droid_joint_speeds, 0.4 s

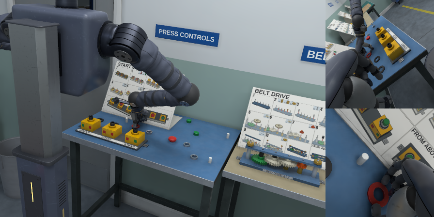R joints 44 34 -90 98 9 -57 77, 475 -87 -2, 0 0 -100, 98 20 0, 23, tips 17 20 107, 17 72 108, 6 44 66, -10 40 59, -21 40 54. L joints 32 72 -48 86 129 -81 -102, 398 359 171, -5 -26 -97, 16 95 -26, 19, tips 15 -23 125, 15 -70 125, 6 -43 74, -10 -41 66, -22 -39 59. Torso joints 788. Camera -843 -676 700, 88 30 -38, 36 -93 8

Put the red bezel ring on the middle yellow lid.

[0.04, 0.04, 0.02, 0.09, 0.05, -0.06, -0.03, 0.91, 0.000, 0.000, 0.000, 0.000, 0.000, 0.000, 0.000, 0.003, -0.001, 0.000, 0.000, 0.000, 0.000, 0.000, 0.000, 0.00, 0.00, 0.00, 0.00, 0.00, 0.00, 0.00, 0.80, 0.000, 0.000, 0.000, 0.000, 0.000, 0.000, 0.000, 0.000, 0.000, 0.000, 0.000, 0.000, 0.000, 0.000, 0.000, 0.000]
